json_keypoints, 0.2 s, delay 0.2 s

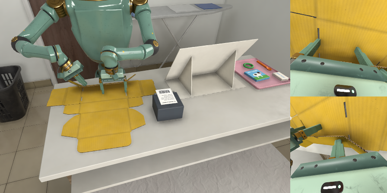R 472 -100 827, -2 48 -88, 4 -87 -48, 0. L 515 58 795, 1 0 -100, 1 -100 0, 110. Base. Camera 1351 127 1400, -78 9 -62, 12 99 -1
{"right": {"points": [474.7, -157.9, 931.7, 471.4, -91.4, 831.4, 472.3, -108.9, 821.8]}, "left": {"points": [514.2, 57.5, 914.9, 515.6, -7.3, 794.9, 514.7, 122.5, 795.0]}, "base": [0.0, 0.0, 0.000]}

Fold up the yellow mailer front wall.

{"right": {"points": [477.6, -156.6, 923.0, 475.1, -91.1, 822.0, 475.9, -108.7, 812.6]}, "left": {"points": [514.8, 58.4, 908.5, 515.1, -6.6, 788.4, 514.4, 123.4, 788.5]}, "base": [0.0, 0.2, 0.000]}
